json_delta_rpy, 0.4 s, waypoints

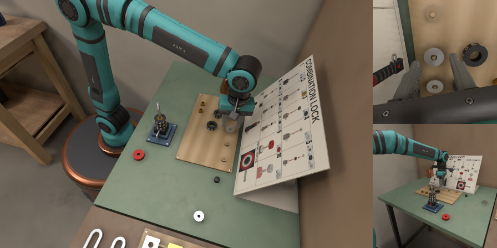R 600 -287 51, -1 0 -100, -99 14 1, 44. Camera 406 -769 655, 4 63 -78, 100 -6 0

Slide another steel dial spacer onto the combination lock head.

{"arm": {"position": {"x": 1.8, "y": 1.2, "z": -23.4}, "rotation": {"roll": 0.3, "pitch": -0.4, "yaw": 0.5}}}
